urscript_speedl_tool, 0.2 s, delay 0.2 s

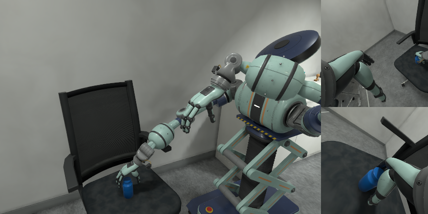R -172 836 854, 1 100 0, -98 1 -18, 87, tips 6 -3 123, 22 99 126, 4 100 126, -12 98 123. L 128 339 622, 0 100 0, 91 0 40, 96, tips 15 12 123, 21 -106 124, 4 -106 125, -13 -107 122. Camera 1388, 0 41 91, 100 0 0

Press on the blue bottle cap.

speedl(in_tool([-0.005, 0.005, -0.052, 0.00, 0.00, 0.00]), a=5) # right
rq_move(21) # right
set_thumb([0.000, 0.000, 0.000]) # right
set_index([0.000, 0.000, 0.000]) # right
set_middle([0.000, 0.000, 0.000]) # right
set_ring([0.000, 0.000, 0.000]) # right
speedl(in_tool([0.000, 0.000, 0.000, 0.00, 0.00, 0.00]), a=5) # left
rq_move(0) # left
set_thumb([0.000, 0.000, 0.000]) # left
set_index([0.000, 0.000, 0.000]) # left
set_middle([0.000, 0.000, 0.000]) # left
set_ring([0.000, 0.000, 0.000]) # left
